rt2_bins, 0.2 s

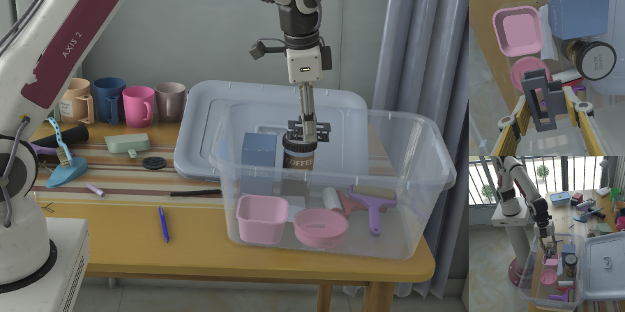R 378 -503 247, 11 -17 -98, 99 -2 12, 47. Camera -799 -334 779, 89 -2 -46, 0 -100 4

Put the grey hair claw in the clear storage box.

0 129 119 94 129 139 128 183
